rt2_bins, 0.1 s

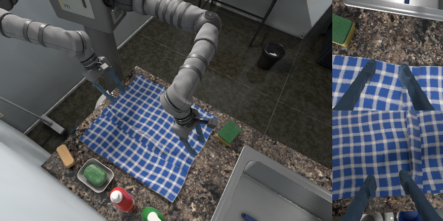R 379 326 79, 8 49 -87, 99 -14 0, 46. L 470 711 76, 11 45 -89, 97 -22 0, 46. Camera 744 659 774, -46 -14 -87, -36 93 4

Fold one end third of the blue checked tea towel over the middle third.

0 147 124 127 129 128 126 141 146 124 127 131 127 128 142
